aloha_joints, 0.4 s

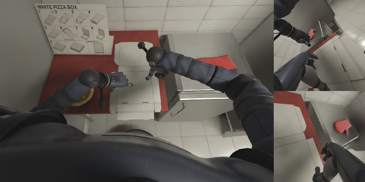R joints 57 16 -83 92 43 -96 117, 471 -11 972, -25 23 -94, 69 -64 -34, 28, tips 16 17 107, 16 77 107, 6 44 74, -10 40 66, -22 39 59. L joints -4 39 -26 127 38 -62 -26, 374 144 975, 19 7 -98, -45 89 -2, 72, tips 15 12 123, 15 -105 124, 6 -43 75, -10 -40 66, -22 -39 60. Torso joints 885. Base. Head 11 66. Camera 108 11 1573, 40 7 -91, 18 -98 0
[-0.077, 0.685, -0.455, 2.223, 0.663, -1.077, -0.454, 0.75, 0.015, 0.012, 0.123, 0.015, -0.105, 0.124, 0.006, -0.043, 0.075, -0.010, -0.040, 0.066, -0.022, -0.039, 0.060, 0.989, 0.276, -1.451, 1.613, 0.750, -1.682, 2.049, 0.29, 0.016, 0.017, 0.107, 0.016, 0.077, 0.107, 0.006, 0.044, 0.074, -0.010, 0.040, 0.066, -0.022, 0.039, 0.059, 0.885, 0.000, 0.000, 0.000, 0.185, 1.150]

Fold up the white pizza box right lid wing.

[-0.025, 0.571, -0.665, 2.067, 0.584, -0.988, -0.628, 0.75, 0.015, 0.012, 0.123, 0.015, -0.106, 0.124, 0.006, -0.044, 0.075, -0.010, -0.040, 0.067, -0.021, -0.039, 0.060, 0.989, 0.276, -1.451, 1.612, 0.750, -1.682, 2.048, 0.30, 0.016, 0.017, 0.107, 0.016, 0.077, 0.107, 0.006, 0.044, 0.074, -0.010, 0.040, 0.066, -0.021, 0.039, 0.059, 0.885, 0.000, 0.000, 0.000, 0.186, 1.150]
